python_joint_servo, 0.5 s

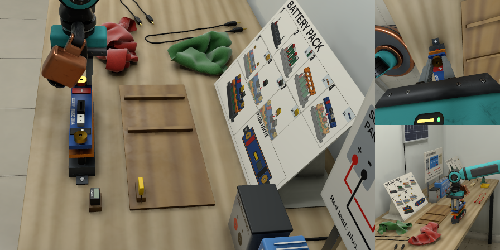R joints -12 -5 109 0 76 100, 589 109 105, 0 0 -100, 100 3 0, 23. Camera 648 -741 719, 17 74 -65, 99 -13 11
arm.servo_j([-0.203, -0.089, 1.899, 0.001, 1.328, 1.745])
arm.gripper.move(0.023)

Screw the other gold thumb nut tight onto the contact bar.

arm.servo_j([-0.204, -0.087, 1.897, 0.002, 1.332, 2.021])
arm.gripper.move(0.018)
